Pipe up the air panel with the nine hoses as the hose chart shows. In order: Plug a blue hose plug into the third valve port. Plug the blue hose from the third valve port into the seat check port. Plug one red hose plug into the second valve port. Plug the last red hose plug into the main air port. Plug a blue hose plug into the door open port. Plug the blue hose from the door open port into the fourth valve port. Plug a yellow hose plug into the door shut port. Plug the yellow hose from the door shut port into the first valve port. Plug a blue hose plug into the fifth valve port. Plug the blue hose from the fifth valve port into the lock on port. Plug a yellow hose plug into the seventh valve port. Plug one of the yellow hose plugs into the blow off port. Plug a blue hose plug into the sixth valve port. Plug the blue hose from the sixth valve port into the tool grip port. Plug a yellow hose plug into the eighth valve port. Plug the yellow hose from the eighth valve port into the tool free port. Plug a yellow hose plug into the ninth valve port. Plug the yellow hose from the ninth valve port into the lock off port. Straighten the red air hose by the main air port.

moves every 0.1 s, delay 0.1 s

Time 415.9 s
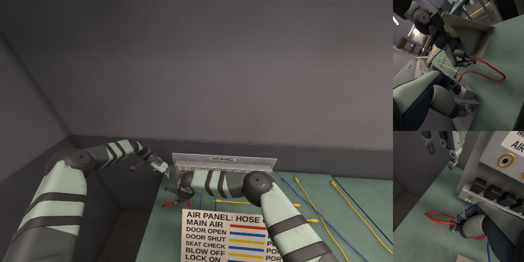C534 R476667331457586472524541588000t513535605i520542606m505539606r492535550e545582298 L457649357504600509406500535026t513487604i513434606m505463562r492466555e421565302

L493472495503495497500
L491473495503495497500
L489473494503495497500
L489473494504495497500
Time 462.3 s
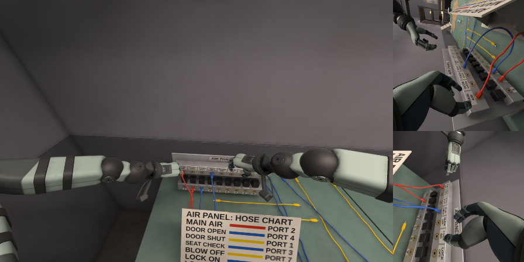C534 R542607332506596529423486562036t512515604i520563605m506564605r492534555e607537260 L476621341500581558402511485017t512481604i513440605m506463562r492466556e397550279

R501500501502499499500 L487483492496485497500e494493487
R501501501502499498500 L487483492496485497500
R501501501502499498500 L487483493497485497500
R500501501502499498500 L487484493497485497500
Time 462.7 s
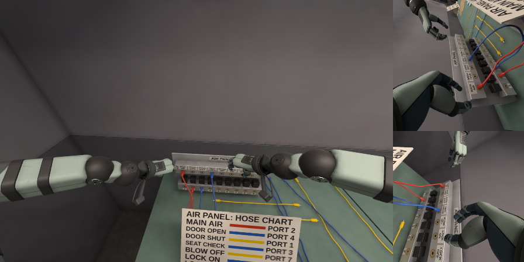C534 R543607333508594532421486560036t512515604i520563605m506564605r492534555e607538260 L469613337491585552409515460017t512481604i513440605m506463562r492466556e394546272

R500501501502498499500 L488486493496486497500
R500501501502498499500 L490488494497487497500
R501500501 L492490496498489497500
R501500500501500499500 L494493497498492498500
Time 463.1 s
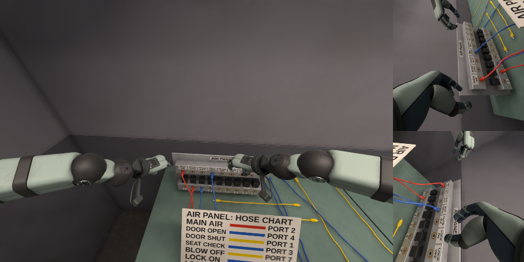C534 R543608334509594534419486558036t512515604i520563605m506564605r492534555e607538261 L465608335486587547419517444017t512481604i513440605m506463562r492466556e394542269

L495496497498495499500
R500500499 L497498498499497500500
hold
hold
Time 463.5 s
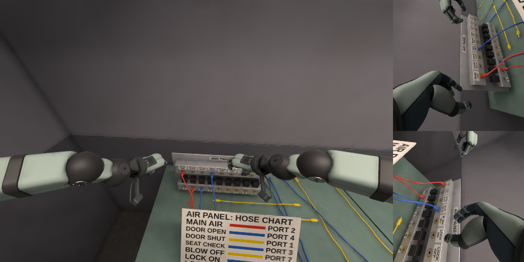C534 R543608335509593535419486557036t512515604i520563605m506564605r492534555e607538261 L463606335484589543424517437017t512481604i513440605m506463562r492466556e395540267

hold
hold
L501500498
L501501498
hold
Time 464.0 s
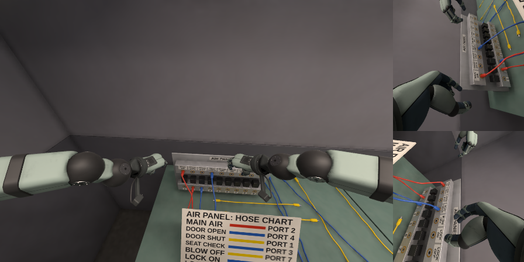C534 R543608335509593535419486558036t512515604i520563605m506564605r492534555e607538261 L463606334484589543424517437017t512481604i513440605m506463562r492466556e395540267

L500501499
L500500499
hold
hold
Rt500497500i499505501m499495498
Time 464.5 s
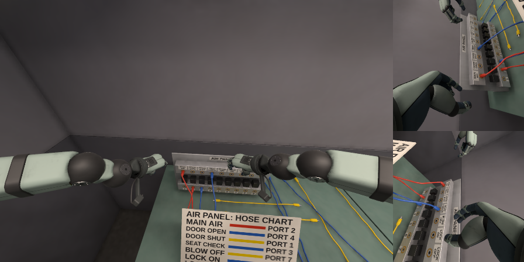C534 R543608335509593535419486558036t512515604i520563605m506564605r492534555e607538261 L463607334484589543424517437017t512481604i513440605m506463562r492466556e395540267

Rt500489501i497513501m499485489
Rt501480500i496521500m499475473
Rt501478499i495521498m500477465
Rt501484498i496514498m501488472
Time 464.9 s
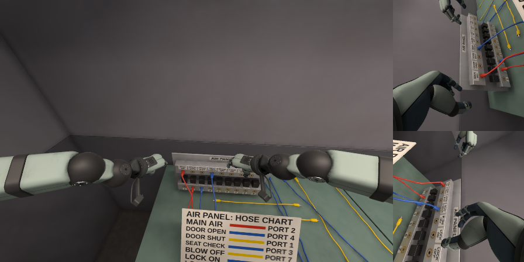C534 R543608335509593535419486558051t513498605i516583606m504540581r492534555e607538261 L463607335484589543424517437017t512481604i513440605m506463562r492466556e395540267

Ri497506498m501496485
Rt500497499m500498494
Rm500500495
B500499500
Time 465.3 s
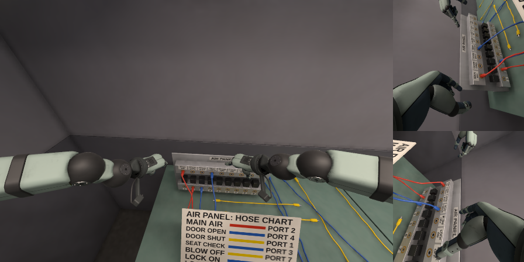C534 R543608335509593535419486558059t513490603i513588604m505536566r492534555e607538261 L463607335484589543424517437017t512481604i513440605m506463562r492466556e395540267

B502494500
B505485500
B508475500
B510465500
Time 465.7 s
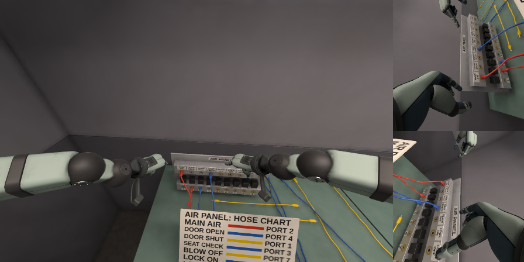C534 R544608335510593535419487557060t513489603i513589604m505537562r492534555e608538261 L464607335484589543424517437017t512481604i513440605m506463562r492466556e396540268

B512456500
B514448500
B516443501
B518439501
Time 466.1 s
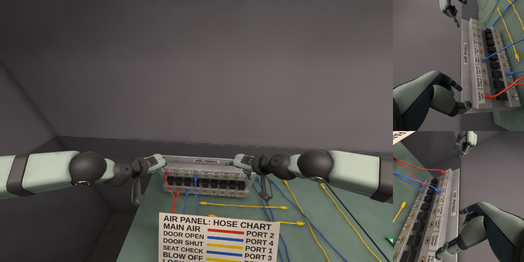C534 R543608335509593535419486558060t513489603i513589604m505537562r492534555e607538261 L463607335484589543424517437017t512481604i513440605m506463562r492466556e396539268

B519436501
B519435500
B519435500
B518438500
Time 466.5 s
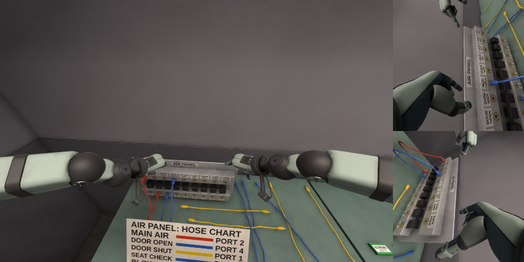C534 R543608335509593535419487558060t513489603i513589604m505537562r492534555e604538260 L463607335484589543424517437017t512481604i513440605m506463562r492466556e392540267

B516442501
B515447501
B513454500
B511463500
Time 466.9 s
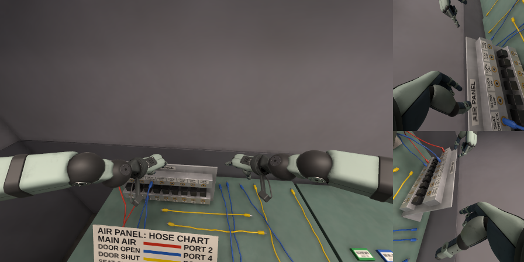C534 R542608335509593535419486558060t513489603i513589604m505537562r492534555e606538261 L463607334483589543424517437017t512481604i513440605m506463562r492466556e394540267

B508472500
B506482500
B503492500
hold
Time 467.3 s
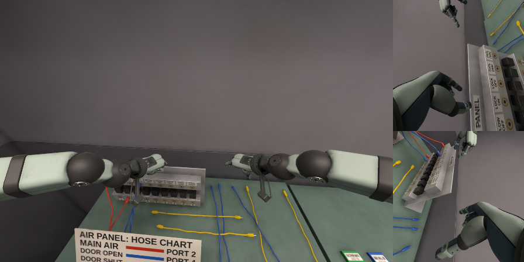C534 R542608335509593535419486558060t513489603i513589604m505537562r492534555e605538261 L462607334483589543424517437017t512481604i513440605m506463562r492466556e393540267

hold
hold
hold
hold
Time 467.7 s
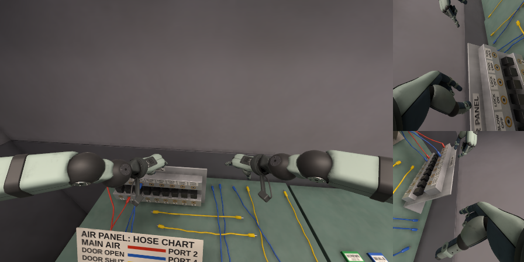C534 R543608335510593535419487557060t513489603i513589604m505537562r492534555e608538261 L463607335484589543424517437017t512481604i513440605m506463562r492466556e396540268

hold
hold
hold
R496501503500498500500t500506501i500498500
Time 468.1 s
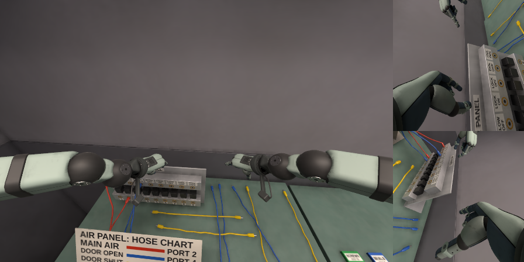C534 R543608335509593535419486558060t513489603i513589604m505537562r492534555e607538261 L463607334484589543424517437017t512481604i513440605m506463562r492466556e395540267

R494506508501496499500t500509501i500495501
R492514514501494499500t500512501i500492501
R490519518501492499500t500512500i500492500
R487525522501489498500t500512500i500492499
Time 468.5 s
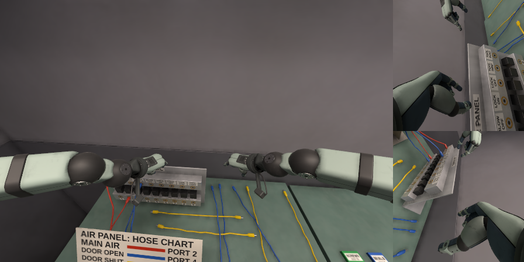C534 R540612340508593536416487552046t513499604i513580607m505537562r492534555e605539266 L463607335484589543424517437017t512481604i513440605m506463562r492466556e395540268

R486529525502487498500t500512500
R486532525502487498500t500512500i500495499
R487533523502487498500t500512500i500493500
R488534521502486498500i500491500
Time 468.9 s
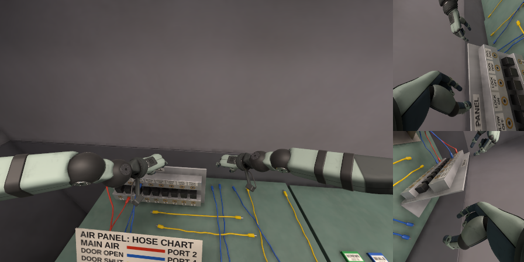C534 R534625350504592539407489536028t513513604i513572605m505537562r492534555e598546277 L463607334484589543424517437017t512481604i513440605m506463562r492466556e395540267

R489534519502486498500t500501500i500489500
R490534518502487498500t500502500i500495500
R491534516502487498500i500495500
R493535513502487498500t500501500
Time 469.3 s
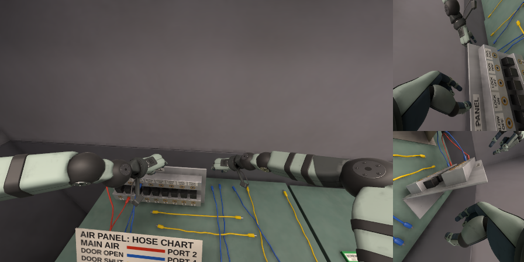C534 R528641360498591542401492514018t513519604i513562605m505537562r492534555e588560290 L463607334484589543424517437017t512481604i513440605m506463562r492466556e395540267

R494535510502487498500t500505499i500494499m500500498r500500498
R496535508502487498500t499501500i499498500m500499500r500500501
R497536506501487498500t500503499i500497499m500500499r500499500
R499537503501488498500t500499500i500501500m500500501r500500501
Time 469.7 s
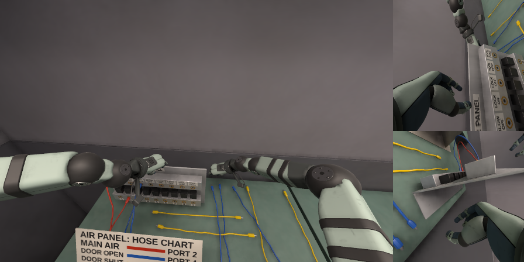C534 R526657364493590543400495494013t513521604i513558605m505536562r492534555e580573295 L463607334484589543424517437017t512481604i513440605m506463562r492466556e395540267

R499537501502490498500
R501538499501494499500
R501539498
R501534499
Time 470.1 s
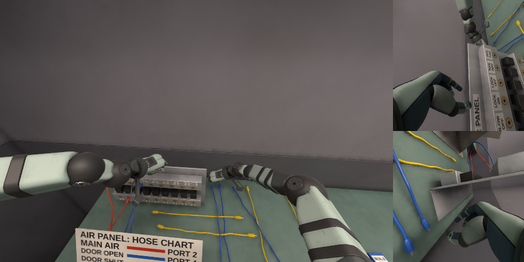C534 R526673364490590542401497484014t513521604i513559605m505536562r492534555e574588297 L463607334484589543424517437017t512481604i513440605m506463562r492466556e396540267

R500528499
R500520499
R501515498
R501507498
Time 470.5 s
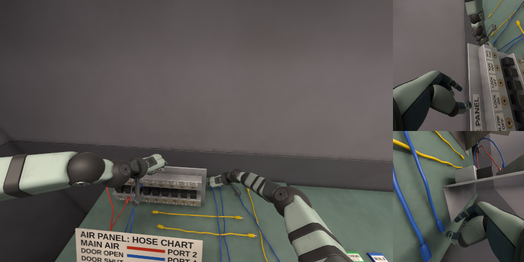C534 R526683365490590543401497484014t513521604i513559605m505536562r492534555e571596296 L463607334484589543424517437017t512481604i513440605m506463562r492466556e396540267

R500502498
hold
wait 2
R501499499
R501500499
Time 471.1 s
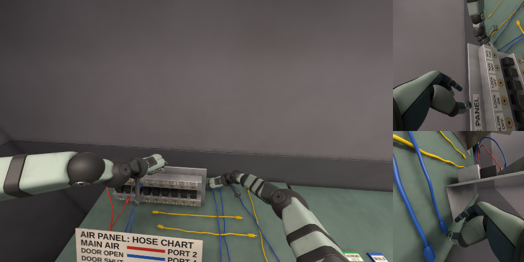C534 R526684365490590543401497484014t513521604i513559605m505536562r492534555e570599295 L463607334484589543424517437017t512481604i513440605m506463562r492466556e396540267

R501502498
R501502498
R501503498
R501504498
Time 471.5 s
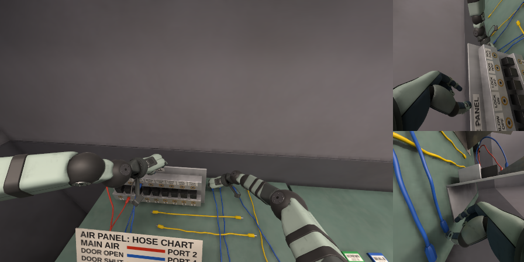C534 R526685365490590543401497484014t513521604i513559605m505536562r492534555e569600295 L463607334484589543424517437017t512481604i513440605m506463562r492466556e396540267

R501504497
R501504497
R501504498
R501504498
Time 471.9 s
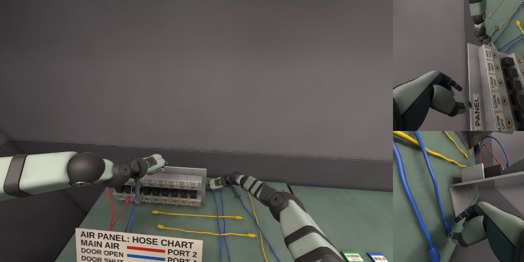C534 R526687364490590543401497484014t513521604i513559605m505536562r492534555e568603294 L463607334484589543424517437017t512481604i513440605m506463562r492466556e396540267

R501504498501501501500
R500504498
R501503498500500500500
R500502498
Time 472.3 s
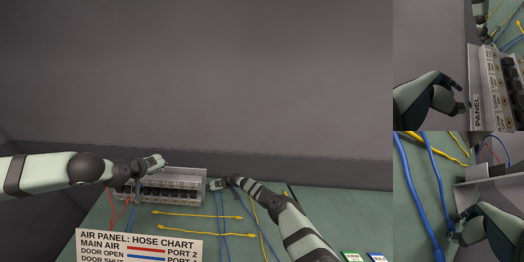C534 R526689364490590543401496485014t513521604i513559605m505536562r492534555e568605294 L463607334484589543424517437017t512481604i513440605m506463562r492466556e396540267

R501501498
R501501499
hold
R501499498t500499501
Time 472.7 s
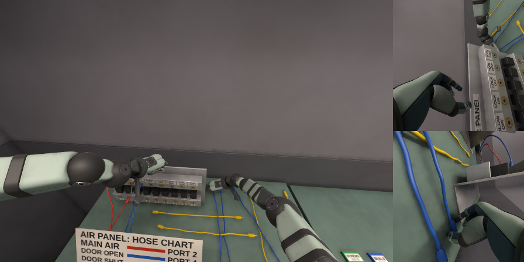C534 R526690365490590543401496485014t513521604i513559605m505536562r492534555e567607293 L463607334484589543424517437017t512481604i513440605m506463562r492466556e396540267

R501498498t500499501
R501498498
hold
Rt500499500
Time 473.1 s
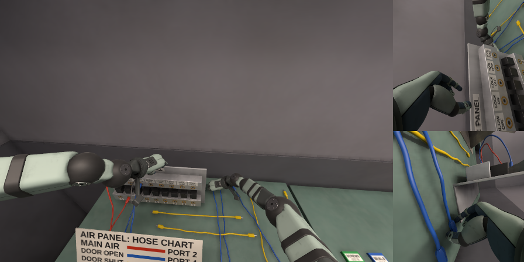C534 R526690364490590543401496485015t512520605i513559605m505536562r492534555e567606293 L463607334484589543424517437017t512481604i513440605m506463562r492466556e396540267

hold
R500498498t500501500
R500497498t500506500i499497501
hold
Rt500506500i500496500
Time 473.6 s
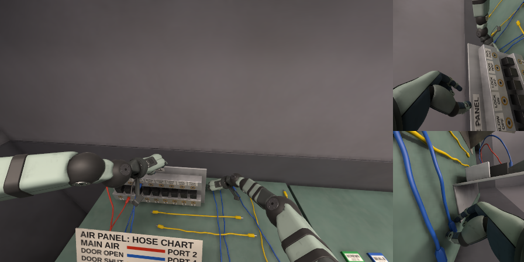C534 R526690364490590543401496485014t512521605i513559605m505536562r492534555e567606294 L463607334484589543424517437017t512481604i513440605m506463562r492466556e396540267

Rt500505500i501493500
Rt500505500i501493500
Rt500505500i500494500
Ri500495500
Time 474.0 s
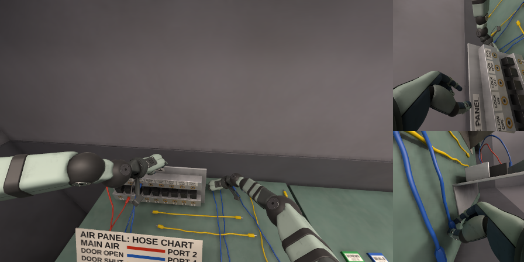C534 R526690364490590543401496485004t513528605i513552606m505536562r492534555e567605294 L463607334484589543424517437017t512481604i513440605m506463562r492466556e396540267

Rt501505498i501494498
Rt501509496i502490496m500500498r500500498
Rt501510496i502489496m500500497
Rt501512496r500500497
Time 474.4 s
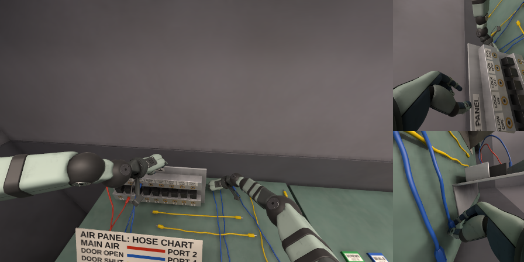C534 R526690364490590543401496485002t513528605i513550606m505537562r492534555e567605294 L463607334484589543424517437017t512481604i513440605m506463562r492466556e396540267

Rm500500497
Rt501511497m500500497r500500498
Rr500500498
hold
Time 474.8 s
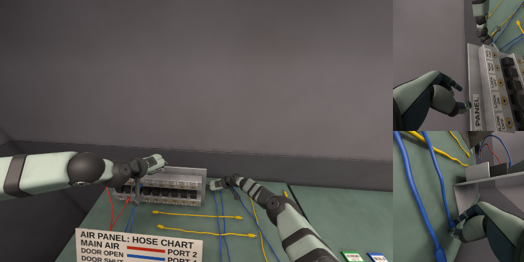C534 R526690364490590543401496485002t513529604i513550606m505537557r492534552e567605294 L463607334484589543424517437017t512481604i513440605m506463562r492466556e396540267

Ri502489497m500500497r500500498
hold
Rr500500498
Ri501489496m500500498r500501498
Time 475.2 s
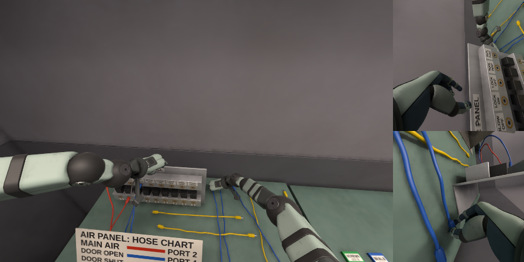C534 R526690364490590543401496485002t513529604i514550606m505537555r492534550e567605294 L463607334484589543424517437017t512481604i513440605m506463562r492466556e396540267

hold
hold
R501496497
R501493497m500501499r500501499
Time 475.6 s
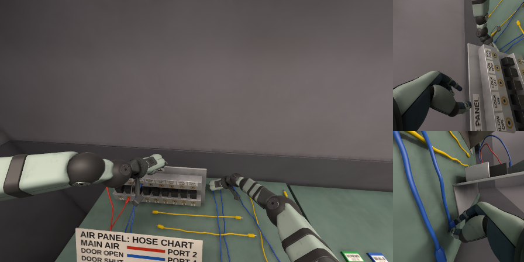C534 R526690364490590543401496485002t513529605i513550606m505537553r492535548e567605294 L463607334484589543424517437017t512481604i513440605m506463562r492466556e396540267

R501488497
R501485496
R503481497501502500500
R504478496502504500500
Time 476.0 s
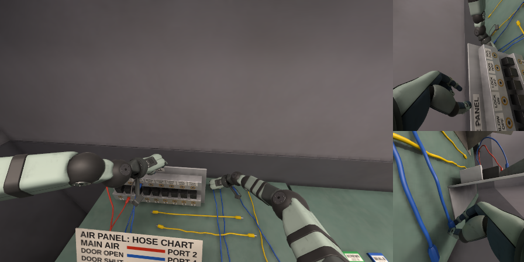C534 R527685364490590543401496485002t513529605i513550606m505538553r492536547e570600295 L463607334484589543424517437017t512481604i513440605m506463562r492466556e396540267

R506476495502505500500
R506475495502506500500
R508476495502506500500
R510477495502506500500
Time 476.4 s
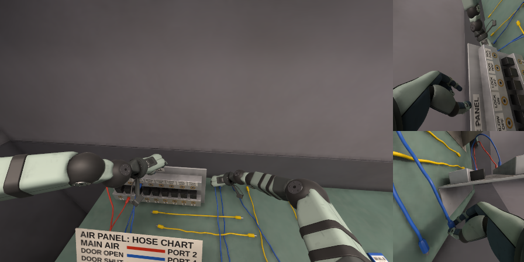C534 R529675363494588547400497493002t513529605i513550606m505538553r492536547e577587296 L463607334484589543424517437017t512481604i513440605m506463562r492466556e395540267

R511477495503507501500
R511477495503507501500
R512478495503506500500
R512479495502506500500e515483492
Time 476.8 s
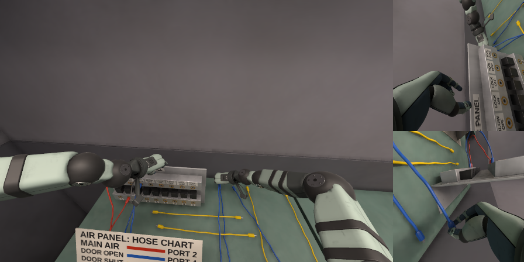C534 R533665361498586551400496503002t513529605i513550606m505538553r492536547e584576294 L463607334484589543424517437017t512481604i513440605m506463562r492466556e395540267

R512480494502507500500
R511481494503507500500
R511483494503507500500
R512484495503507500500
